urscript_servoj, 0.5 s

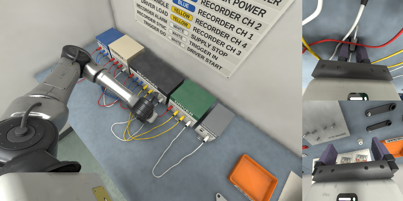R joints 8 84 -23 122 77 -81 35, 356 -446 957, 0 0 -100, 0 100 0, 94. L joints 56 59 -95 128 -139 74 90, 362 254 837, 21 4 -98, 21 -98 1, 22. Torso joints 378. Base. Head 50 62. Camera 201 49 1509, 30 36 -88, 77 -64 0
servoj([0.1436, 1.4607, -0.4012, 2.1362, 1.3383, -1.4159, 0.6121]) # right
rq_move(0) # right
servoj([0.9688, 1.0282, -1.6621, 2.2310, -2.4297, 1.2948, 1.5731]) # left
rq_move(194) # left
set_torso([0.378])
set_base([0.000, 0.000, 0.0000])
set_head([0.8713, 1.0807])

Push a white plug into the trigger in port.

servoj([0.9677, 1.0280, -1.6624, 2.2297, -2.4307, 1.2935, 1.5727]) # left
rq_move(254) # left
set_base([0.000, 0.000, 0.0001])
